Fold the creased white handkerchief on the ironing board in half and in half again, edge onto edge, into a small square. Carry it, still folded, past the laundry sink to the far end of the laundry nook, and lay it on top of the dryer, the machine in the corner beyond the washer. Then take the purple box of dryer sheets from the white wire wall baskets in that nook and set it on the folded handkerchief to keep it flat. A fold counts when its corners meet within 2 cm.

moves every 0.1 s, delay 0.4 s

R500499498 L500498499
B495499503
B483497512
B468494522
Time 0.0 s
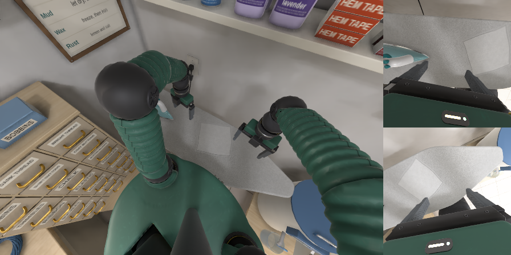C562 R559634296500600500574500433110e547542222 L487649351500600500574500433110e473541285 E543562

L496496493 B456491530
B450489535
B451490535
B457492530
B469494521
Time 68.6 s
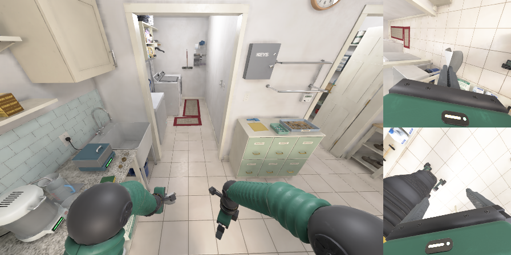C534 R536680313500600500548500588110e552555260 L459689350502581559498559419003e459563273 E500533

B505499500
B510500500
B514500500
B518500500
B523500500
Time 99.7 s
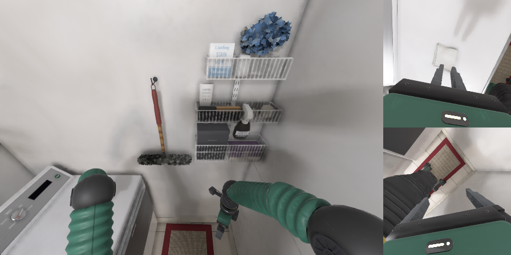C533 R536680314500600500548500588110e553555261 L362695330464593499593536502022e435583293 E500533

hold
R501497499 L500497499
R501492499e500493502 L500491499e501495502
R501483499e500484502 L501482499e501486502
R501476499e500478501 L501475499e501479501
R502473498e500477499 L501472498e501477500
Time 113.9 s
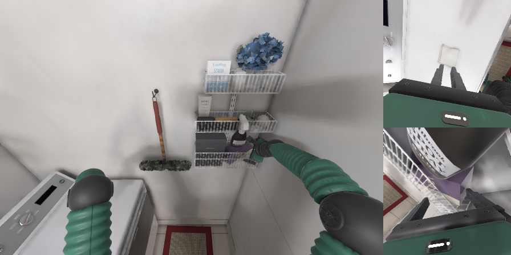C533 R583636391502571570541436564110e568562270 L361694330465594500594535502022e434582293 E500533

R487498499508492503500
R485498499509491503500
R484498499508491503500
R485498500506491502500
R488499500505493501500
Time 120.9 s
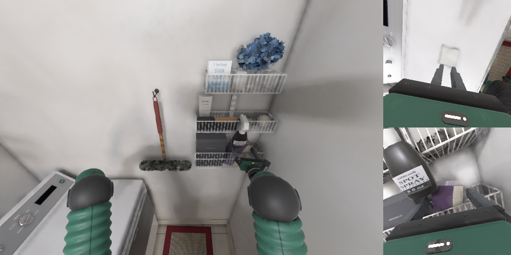C533 R573630392497500600599515503110e543571286 L361694330465594500594535502022e435582293 E500533

R501498504
hold
hold
hold
R501498498500500500494
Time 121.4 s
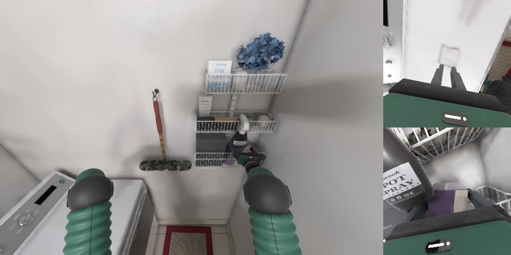C533 R573630403497500600599515503110e543574289 L361694330465594500594535502022e435582292 E500533

R501499498
R499499498500500501494
R497499498500500501494
R495498499500500500500
R495499499500500500494e493502501
R497499498
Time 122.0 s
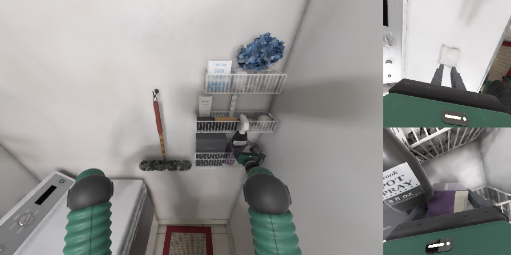C533 R573630403497500600599515503104e543574289 L361694330465594500594535502022e435582292 E500533

R499499498500500500494
hold
hold
hold
R501498499500500500494
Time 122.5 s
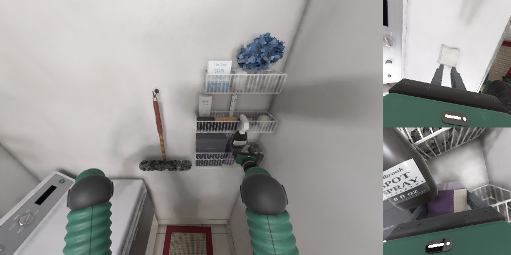C533 R570630403497500600599516503091e541574289 L361694330465594500594535502022e435582292 E500533

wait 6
R502498498
hold
hold
hold
R508497500500500497500
R516495501501500495500
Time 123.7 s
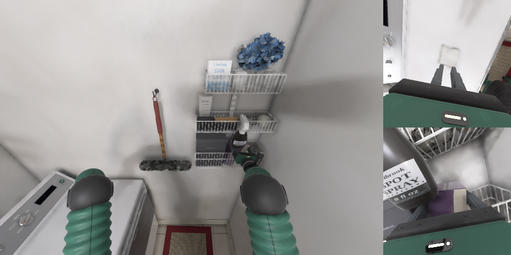C534 R570630403497500600599516503090e541574289 L361694330465594500594535502022e435582292 E500533

R524494501501500495500
R528494500501501496500
R531495498500501500500
R529495497500500505500
R522494496501500511500
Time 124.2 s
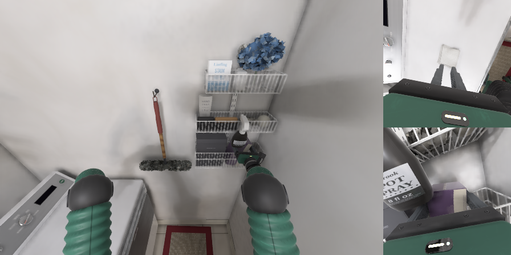C534 R574630404497500600599511503090e542575290 L361694330465594500594535502022e435582292 E500533

R515492497501500516500
R508491497501501518504
R503490497500500518500
R500489497501500518504
R499488498501500518500
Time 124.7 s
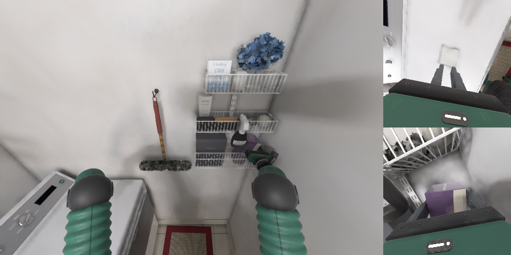C534 R587628404498500600598520502089e549576291 L361694330465594500594535502022e434582292 E500533

R500490498501500518500
R501490499501499518500
R502492499500500518500
R502493500499500518500
R503494500498500518500
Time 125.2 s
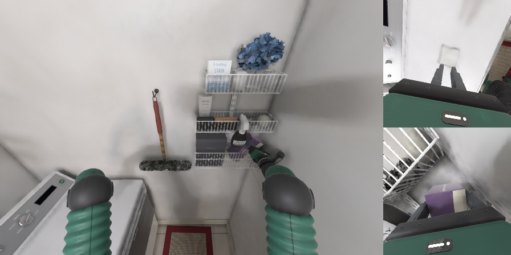C534 R589624404498499600586551502088e553573288 L361694330465594500594535502022e434582292 E500533

R503494500497500518500e503498497
R504494499497501518500
R503494500498501518500
R505494499498501519500
R506496499498501519500
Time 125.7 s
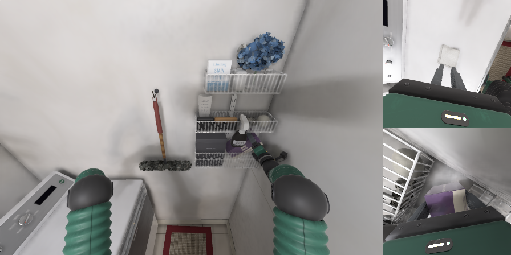C534 R590621404498501600565576500087e557571286 L361694330465594500594535502022e434582292 E500533

R508498498499502518504
R508499497500502518500
R508499497501502518500
R509498497503502517500
R505498497503501511500
